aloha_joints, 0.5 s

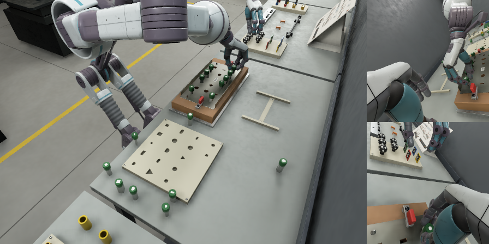R joints 142 7 -110 116 62 -48 72, 537 271 931, 1 -1 -100, 61 80 0, 13, tips 21 40 152, 34 72 154, 8 76 154. L joints 147 111 -107 119 -54 53 133, 523 484 1029, 29 -29 -91, -64 65 -41, 50, tips 21 -23 154, 30 -93 154, 6 -93 154. Torso joints 373. Base. Camera 925 -699 1567, -41 57 -71, 82 58 0
[2.566, 1.932, -1.863, 2.074, -0.936, 0.917, 2.316, 0.42, 0.021, -0.023, 0.154, 0.030, -0.093, 0.154, 0.006, -0.093, 0.154, 2.470, 0.121, -1.922, 2.022, 1.086, -0.846, 1.255, 0.11, 0.021, 0.040, 0.152, 0.034, 0.072, 0.154, 0.008, 0.076, 0.154, 0.373, 0.000, 0.000, 0.000]

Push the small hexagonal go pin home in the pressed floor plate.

[2.566, 1.932, -1.863, 2.074, -0.936, 0.917, 2.316, 0.42, 0.021, -0.023, 0.154, 0.030, -0.093, 0.154, 0.006, -0.093, 0.154, 2.466, 0.121, -1.924, 2.022, 1.080, -0.845, 1.256, 0.13, 0.021, 0.039, 0.152, 0.034, 0.073, 0.154, 0.008, 0.077, 0.154, 0.373, 0.000, 0.000, 0.000]
